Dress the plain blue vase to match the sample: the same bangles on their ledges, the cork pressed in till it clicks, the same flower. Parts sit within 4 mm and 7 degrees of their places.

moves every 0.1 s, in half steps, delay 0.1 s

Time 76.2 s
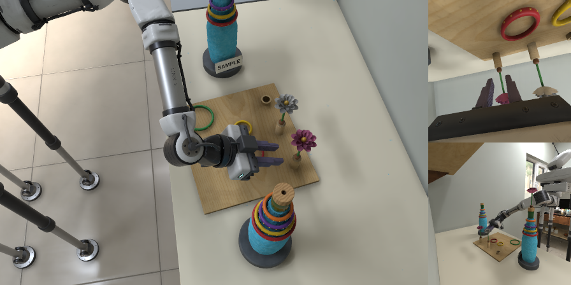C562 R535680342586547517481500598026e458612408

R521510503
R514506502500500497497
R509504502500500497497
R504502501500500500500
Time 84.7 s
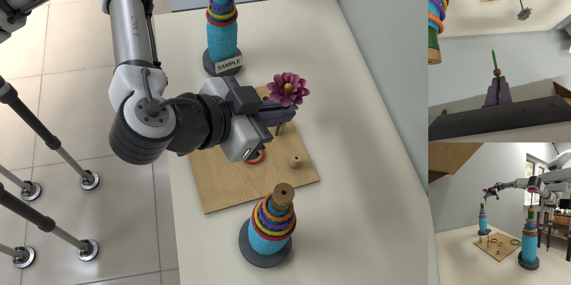C562 R527609324580545539457500590004e454585388

R479472453500492500500
R480482446500492500500
R481488442501494498500
R481494436501494498500
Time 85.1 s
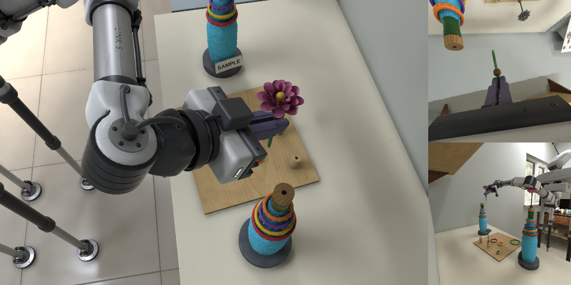C562 R523602315578546543451500587004e453583376

R479498435500494500500
R480502438500494500500
R483502443500494500500
R486500449500494500500
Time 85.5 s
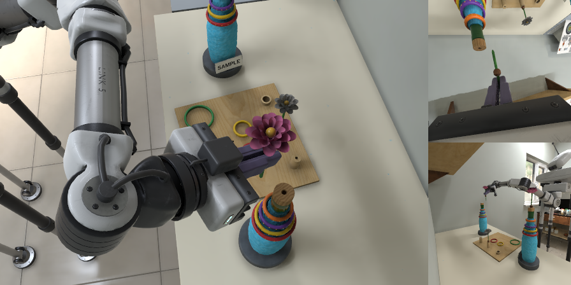C562 R518602302576545547448500585004e451584362

R490500457500496500500
R493502471
R502506486500498500500
R508510497
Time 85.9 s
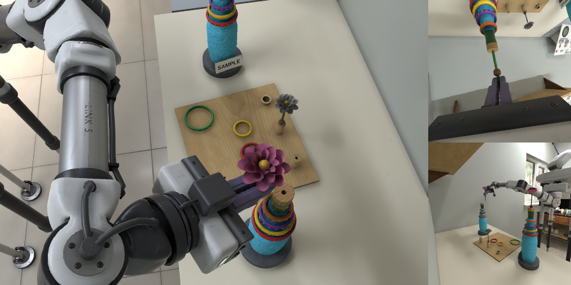C562 R516602293574545549445500583004e449585351

R513514503
R512512508
R508508507
R505504504
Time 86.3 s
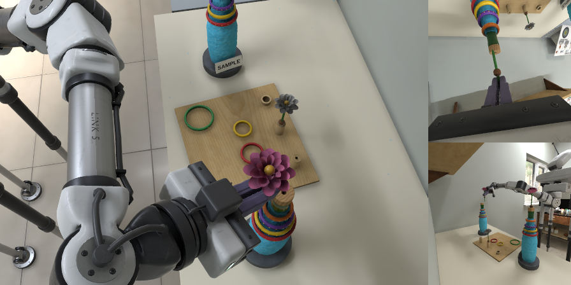C562 R518604293574545550444500583004e449587350

hold
hold
hold
R502500501
R507500504
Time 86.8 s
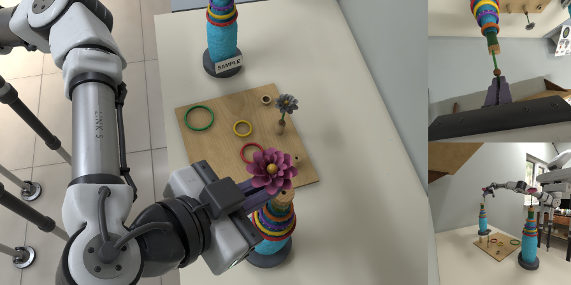C562 R519605294574545550444500583004e450587351

R513500509
R518500513
R521500513
R522500514
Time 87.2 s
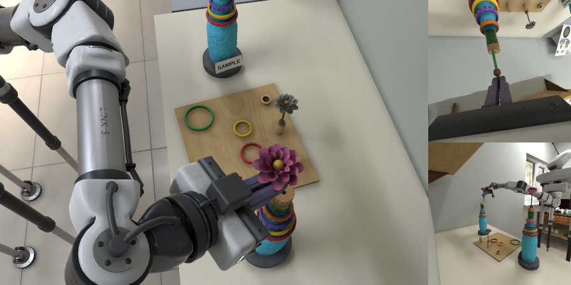C562 R521605295574545550444500583004e450587352

R522500514
R522500514
R518502510
R513504509
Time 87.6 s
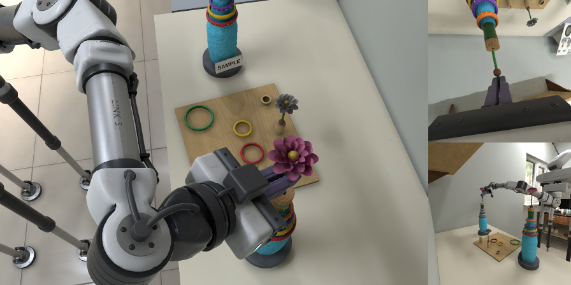C562 R526605298574545550444500583004e451588353

R509504505
R505504504
hold
R500502500
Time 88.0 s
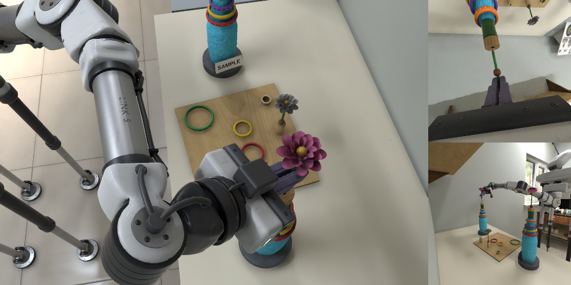C562 R528606299574545550444500583004e451588354

hold
hold
R500502500
R500504500
R500508500
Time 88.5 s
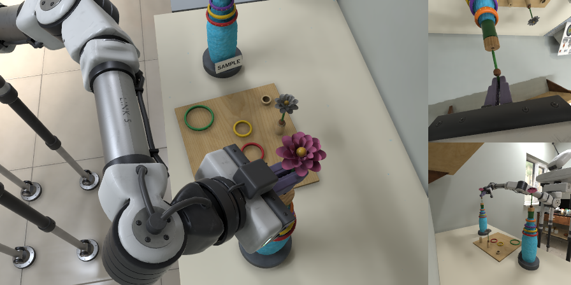C562 R528606299574545550444500583004e451588354

R500510500
R500510500
R500510500
R500508500
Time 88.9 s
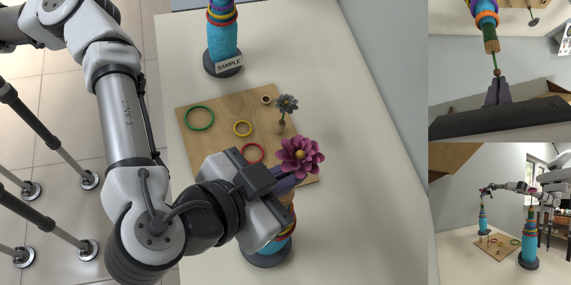C562 R528608299574545550444500583004e452589354

R500506500
hold
R500502500
hold
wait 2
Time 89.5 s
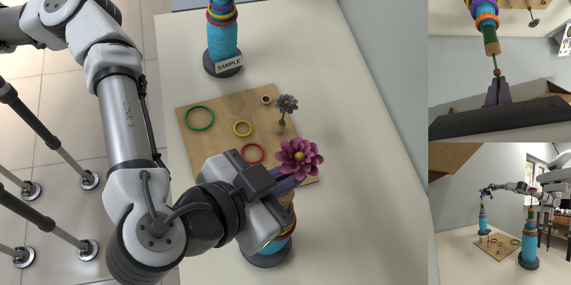C562 R528609299574545550444500583004e452589354

R500502500
R500506500
R500510500
R500514500
R500516500
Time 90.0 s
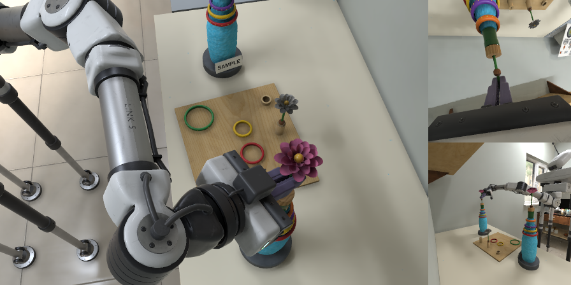C562 R528610299574545550444500583004e452590354

R500518500
R500518500
R500518500
R500514500
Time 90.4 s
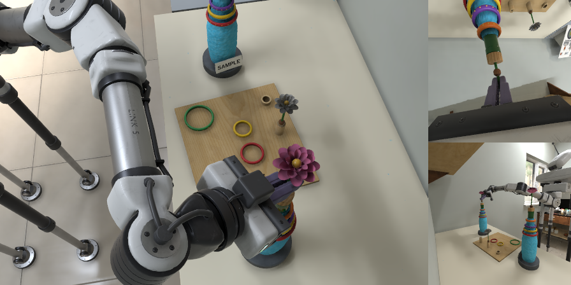C562 R528614299574545550444500583004e453591355

R500512500
R500510500
R500508500
hold
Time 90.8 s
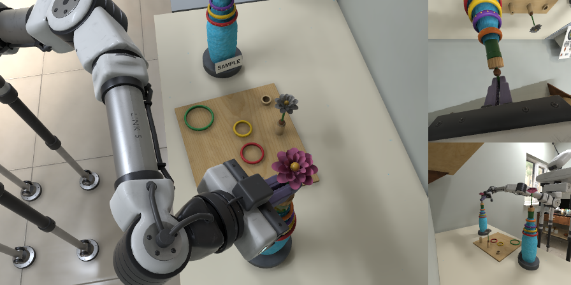C562 R528616299574545550444500583004e453592355

hold
hold
R500502500
R500504500500500500526
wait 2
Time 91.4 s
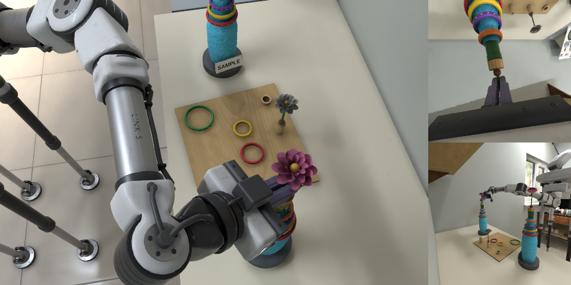C562 R528617299574545550444500583004e454592355

hold
hold
hold
hold
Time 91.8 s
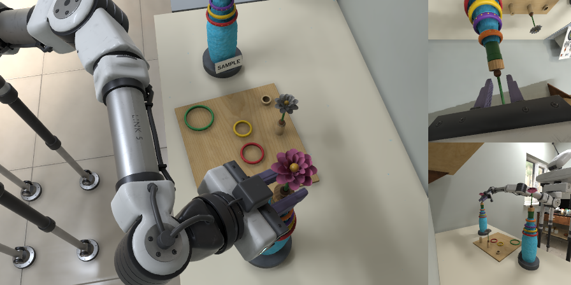C562 R528617299574545550444500583030e454593355

hold
R497500497
R491500495500500500504
R484500488
R477498483500500500509
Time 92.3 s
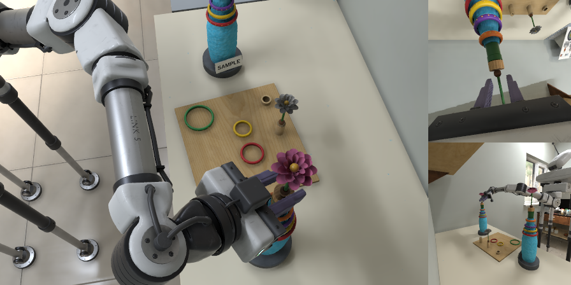C562 R527617299574545550444500583030e454593355

R470500480
R466500479500500500516
R462500480500506500500
R462500483500510500519
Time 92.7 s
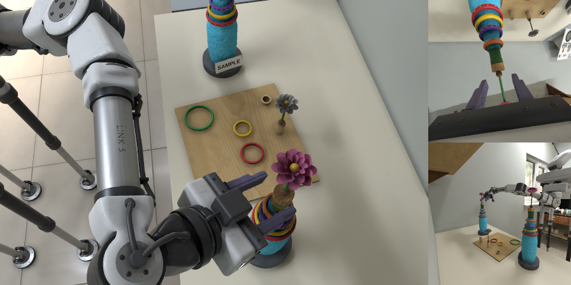C562 R520617294574545549445500583052e453592353

R456500486500516500500
R451500487500520500522
R451500490500520500500
R455500491500518500514
